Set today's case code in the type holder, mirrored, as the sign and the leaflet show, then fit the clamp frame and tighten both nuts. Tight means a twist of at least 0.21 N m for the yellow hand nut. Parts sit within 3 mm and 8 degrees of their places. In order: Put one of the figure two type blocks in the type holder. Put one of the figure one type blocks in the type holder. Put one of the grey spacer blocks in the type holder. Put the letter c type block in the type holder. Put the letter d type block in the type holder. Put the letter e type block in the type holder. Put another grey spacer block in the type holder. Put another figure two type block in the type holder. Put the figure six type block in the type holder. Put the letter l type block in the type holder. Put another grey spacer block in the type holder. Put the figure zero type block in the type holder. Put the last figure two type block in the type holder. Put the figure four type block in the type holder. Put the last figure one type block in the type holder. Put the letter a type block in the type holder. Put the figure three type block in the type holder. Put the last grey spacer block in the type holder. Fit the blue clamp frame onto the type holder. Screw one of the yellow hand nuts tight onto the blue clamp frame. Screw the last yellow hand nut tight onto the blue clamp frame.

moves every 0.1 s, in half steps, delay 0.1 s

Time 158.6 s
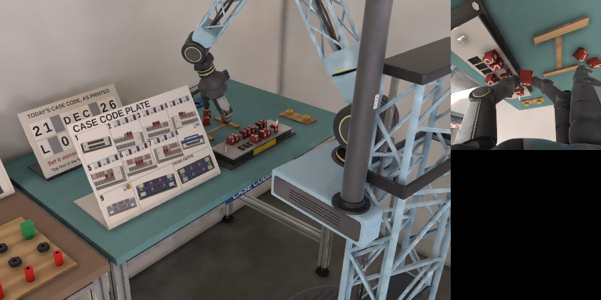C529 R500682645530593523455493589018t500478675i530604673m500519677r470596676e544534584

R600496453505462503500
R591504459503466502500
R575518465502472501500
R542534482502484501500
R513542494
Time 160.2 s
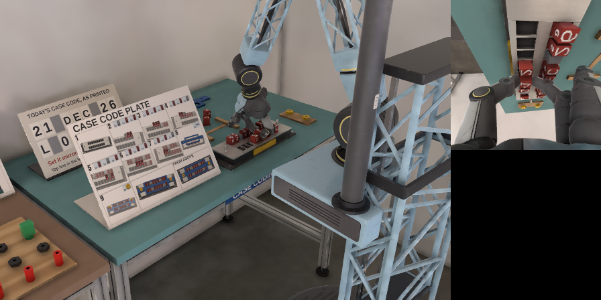C529 R526692633517592536427487567018t500478675i530604673m500519677r470596676e556526573

R503506499
R504504498
R502504497
R501504498500502500500
R501502498
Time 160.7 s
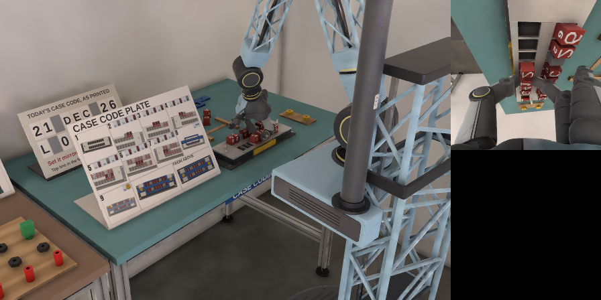C529 R527693633517592536427487567018t500478675i530604673m500519677r470596676e555526573

hold
hold
R503502499t500505498i500502499m500491497
Rt500500499i500501500m500499500
Rt500499500m500501500
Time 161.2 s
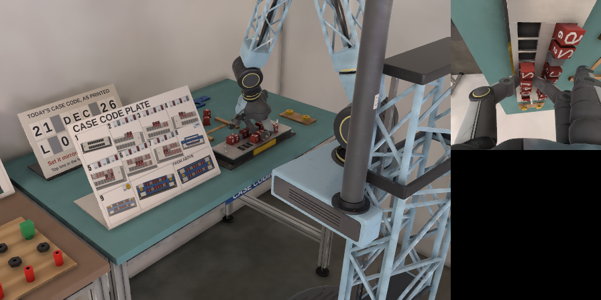C529 R527693633517592536427487567019t500478675i530605672m500520678r470596676e555527574

hold
Rt500499500
R500502500t500498500i500502499m500500499r500502499
Rt500496500m500503499
hold
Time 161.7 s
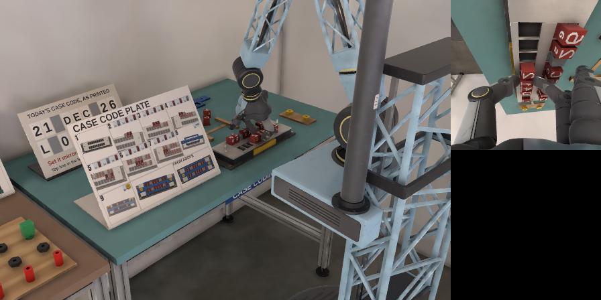C529 R527694633517592535427487567023t500476675i530605672m500522678r470596676e555527574

Rt500498500m500503500
Ri500505496r500508496
R499488502t500496501i500510493m500504501r500516491
R498468503t500494501i500510493m500505501r500516490
R488454518496500502500i500512491r500516489
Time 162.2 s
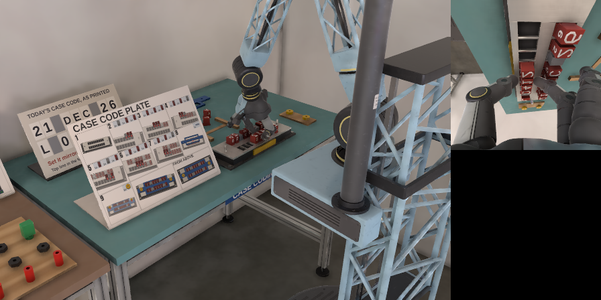C529 R527693633517592535427488567030t500473675i530609669m500526677r470604672e555526573

R470454543491500506500r500513490
R454470568485502509500i500506495
R441492584481502511500i500505495m500501500r500507495
R436506592480500513500i500504496
R435514596481500514500
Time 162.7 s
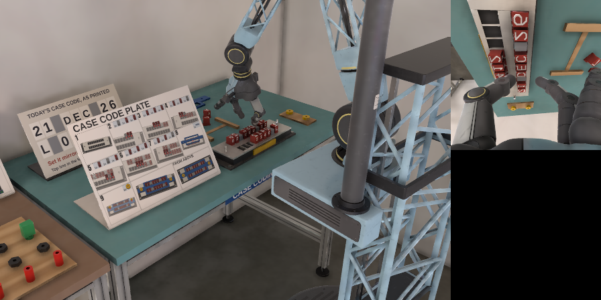C529 R515685648511596524428491569039t500468676i530621660m500530678r470624658e561526579

R434516598480502516500i500503497
R434518598479502515500e500552614
R434518598479500515500i500503497
R435518601480500516500i500503497
R433516600480500516500i500503497
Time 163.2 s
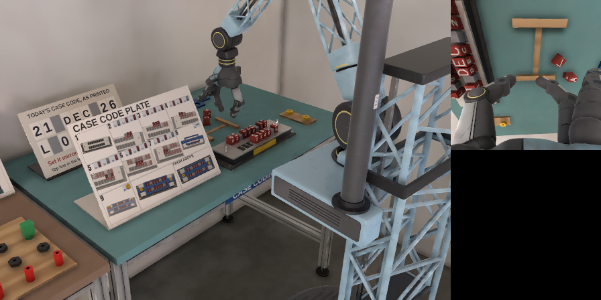C529 R497689674499600504430496571039t500468676i530619662m500530678r470625657e558539608

R435518596480500516500i500503497
R442518586483500515500i500503497
R451514573485500512500i500503497
R464510555489500510500
R478506534i500505496
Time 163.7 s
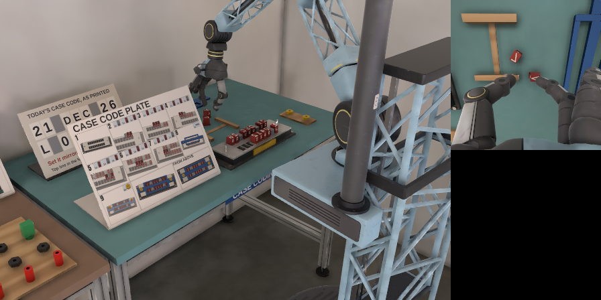C529 R481692697488598487430500571039t500468676i530616664m500530678r470625657e556560633

R489502517498500503500
R494500506
Ri500505496
Ri500505496
hold
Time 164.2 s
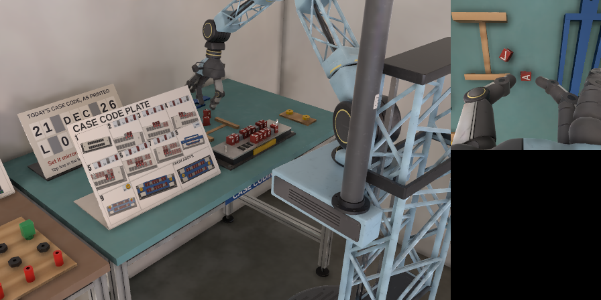C529 R479693700486598485429500571039t500468676i530621660m500530678r470625657e556565638

hold
R500522500500496500500t500502500m500498500
R497540501500494500500t500503499i500499500m500496499r500499501
R496540502500496500500t500506499i500495504m500492498r500496504
R497524501t500502500i500501500m500498500r500500499
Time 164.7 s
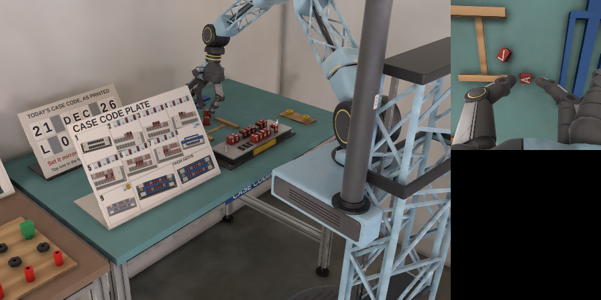C529 R478699700486598485428500569036t500469676i530623658m500528678r470624657e555568639

R500512500t500502500i500501499m500498500r500500499
R500508500i500503498m500501501r500503497
R501504498t500504500m500497500
R501502498t500504500m500496500
Rt500504500m500496500
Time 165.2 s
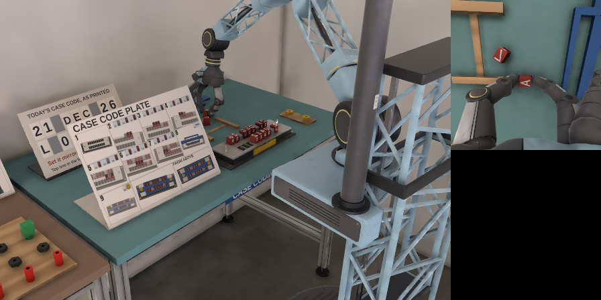C529 R478701700486598485427500569029t500473676i530625657m500525678r470625656e554570641

Rt500504500m500496500
Rt500504500m500496500
Rt500503499m500496499r500499501
Rt500508497i500496503m500488495r500494505
Rt500513495i500492506m500480492r500493506
R500496500t500513495i500492507m500479492r500493506
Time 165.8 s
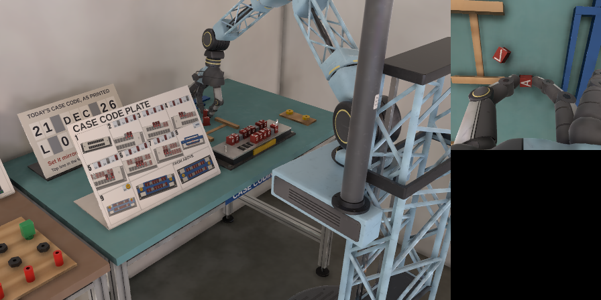C529 R478702700486598485427500569020t500477675i530624658m500520677r470624657e554570641

R501482498500498500500t500514495i500492506m500479492r500492506
R505464492500490500500i500492506r500492506
R515454469500466500500i500492506r500492506
R525454447498440499500i500492505r500492505
R530466436498424496500t500513495i500492505r500492505e526474489
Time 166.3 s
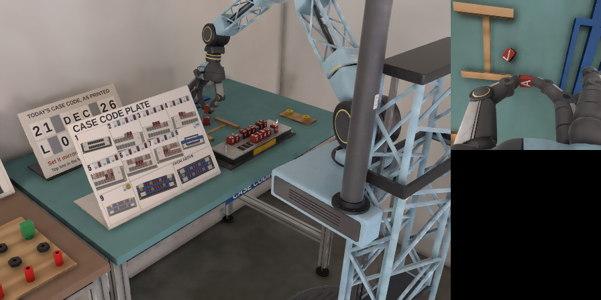C529 R479696699487598484423500564018t500478675i530613667m500519677r470613666e557566638

R531480430499416494500m500480492r500492505
R532488428499414494500i500494503r500492505
R533488426499414494500i500494503r500492504
R534490425499414494500
R534490422500414496500i500495502
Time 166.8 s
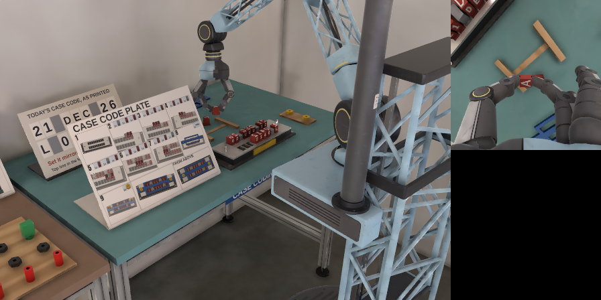C529 R489689678505598481401503487018t500478675i530601673m500519677r470601674e562558633

R532488421500414496500i500495502r500496501
R533488424500414496500
R533488426500414496500e521464461
R534490425502414497500e525462457
R534488422504416498500e525456450
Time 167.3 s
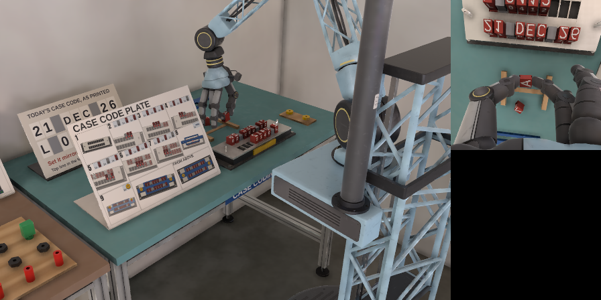C529 R498686658520598494443506418018t500478675i530596676m500519677r470594676e567547623

R534488422504416498500
R535488423501416498500
R537488424501416498500
R537488424503416499500
R536492423502418501500
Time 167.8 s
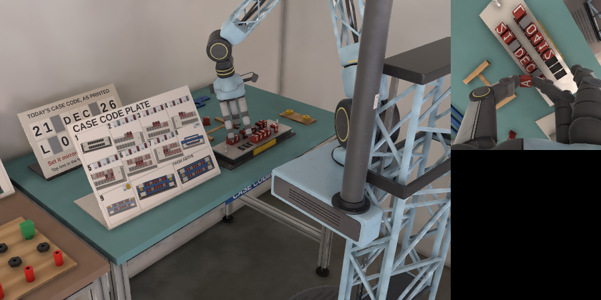C529 R508683637518597514520510403018t500478675i530595676m500519677r470594676e575534607

R534502429502426501500
R530514443501438503500
R517530466499464502500e509498497
R505542489497488501500
R499538502
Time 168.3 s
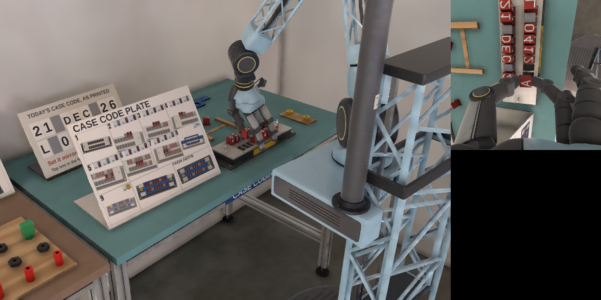C529 R516686621505597524573513433018t500478675i530595676m500519677r470594676e581527592

R500522500
hold
R500502500
hold
hold
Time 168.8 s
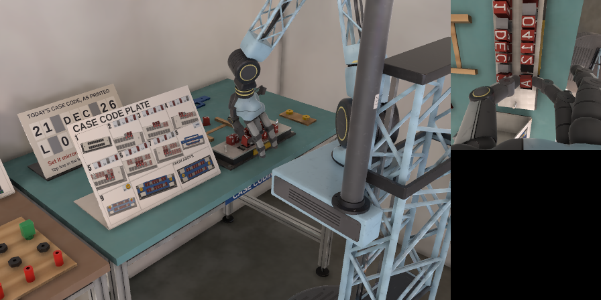C529 R516691621505597523573512433018t500478675i530595676m500519677r470594676e579529598

hold
R501500503501502498500
R502502504499502497500
R501506503
R499510502
R499508497
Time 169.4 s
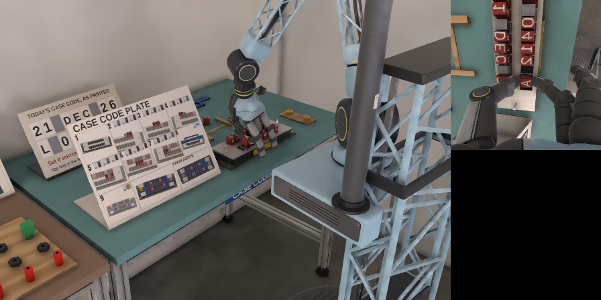C529 R516692622506597522573511432018t500478675i530595676m500519677r470594676e578530599

R502504497
R502502497
R501504498
hold
hold
